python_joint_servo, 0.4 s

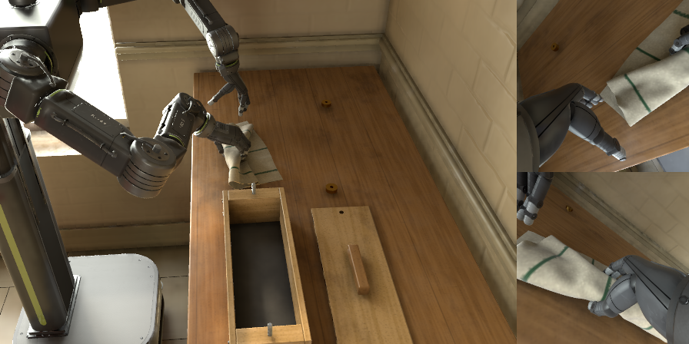R joints 61 29 -93 111 13 -76 97, 499 -19 21, 17 13 -98, 99 -3 16, 37, tips 13 15 104, 17 66 106, 3 63 104, -11 62 103, -23 62 92. L joints 92 38 -110 101 78 -70 75, 487 140 62, -47 -4 -88, -87 -16 47, 81, tips 13 11 103, 18 -86 105, 3 -90 105, -10 -90 102, -23 -87 86. Torso joints 743. Base. Camera 474 -1210 893, 6 78 -62, 100 -8 0
right.servo_j([1.068, 0.514, -1.626, 1.937, 0.221, -1.329, 1.695])
right.gripper.move(0.037)
right.move_thumb(0.013, 0.015, 0.104)
right.move_index(0.017, 0.066, 0.106)
right.move_middle(0.003, 0.063, 0.104)
right.move_ring(-0.011, 0.062, 0.103)
right.move_little(-0.023, 0.062, 0.092)
left.servo_j([1.604, 0.660, -1.924, 1.756, 1.365, -1.227, 1.311])
left.gripper.move(0.081)
left.move_thumb(0.013, 0.011, 0.103)
left.move_index(0.018, -0.086, 0.105)
left.move_middle(0.003, -0.090, 0.105)
left.move_ring(-0.010, -0.090, 0.102)
left.move_little(-0.023, -0.087, 0.086)
torso.move(0.743)
base.move(0.000, 0.000, 0.000)

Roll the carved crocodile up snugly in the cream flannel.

right.gripper.move(0.022)
right.move_thumb(0.013, 0.021, 0.103)
right.move_index(0.017, 0.060, 0.105)
right.move_middle(0.003, 0.063, 0.105)
right.move_ring(-0.011, 0.058, 0.102)
right.move_little(-0.023, 0.060, 0.092)
left.servo_j([1.570, 0.631, -1.934, 1.713, 1.337, -1.203, 1.299])
left.move_index(0.018, -0.088, 0.104)
left.move_middle(0.003, -0.090, 0.104)
left.move_little(-0.023, -0.088, 0.086)
base.move(0.000, 0.000, -0.001)
